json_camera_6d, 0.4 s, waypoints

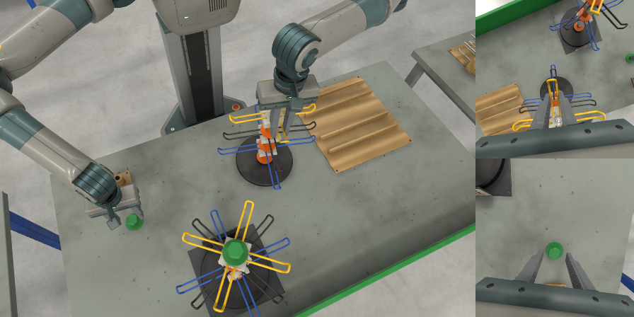R -326 177 916, -1 48 88, -96 25 -15, 57. L 108 -72 791, 0 52 85, -98 16 -10, 21. Base. Camera 944, 1 -47 -88
{"right": {"position": [-0.326, 0.177, 0.916], "rotation": [0.291, 0.843, -0.453, -0.957, 0.251, -0.149], "gripper": 0.057}, "left": {"position": [0.108, -0.072, 0.791], "rotation": [0.187, 0.838, -0.512, -0.982, 0.159, -0.100], "gripper": 0.021}, "base": [0.000, 0.000, 0.000]}

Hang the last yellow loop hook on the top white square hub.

{"right": {"position": [-0.326, 0.176, 0.916], "rotation": [0.291, 0.843, -0.453, -0.957, 0.251, -0.149], "gripper": 0.057}, "left": {"position": [0.107, -0.066, 0.801], "rotation": [0.192, 0.838, -0.510, -0.981, 0.160, -0.107], "gripper": 0.000}, "base": [-0.001, 0.001, 0.000]}
